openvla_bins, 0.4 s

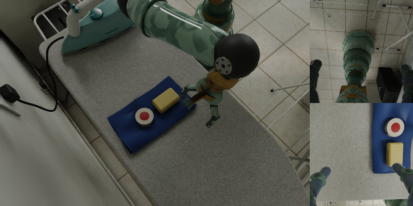R 87 14 498, -19 49 85, -64 -72 27, 69, tips 0 -40 97, 0 39 97. L 465 -251 514, -1 35 94, -77 59 -23, 83, tips 0 50 96, 0 -49 97. Camera 1533, 1 -35 -94

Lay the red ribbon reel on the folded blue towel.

134 129 122 128 128 128 210 128 128 128 128 128 128 128 128 128 128 128 128 255 128 128 128 128 128 128
